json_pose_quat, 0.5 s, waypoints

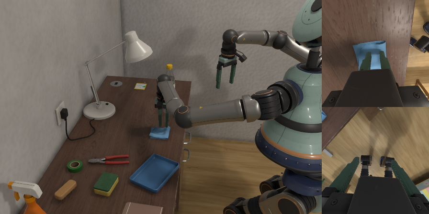R 408 49 230, 0 0 -100, 0 -100 0, 80. L 522 325 45, -1 0 -100, -71 -70 0, 20. Camera -561 1172 950, 68 -52 -51, -60 -80 1
{"right": {"position": [0.408, 0.049, 0.230], "rotation": [0.000, 1.000, 0.000, 0.000], "gripper": 0.080}, "left": {"position": [0.522, 0.325, 0.045], "rotation": [0.000, -0.922, 0.387, 0.004], "gripper": 0.020}}

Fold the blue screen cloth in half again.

{"right": {"position": [0.408, 0.049, 0.229]}, "left": {"position": [0.521, 0.322, 0.028], "rotation": [-0.001, -0.922, 0.387, 0.004]}}
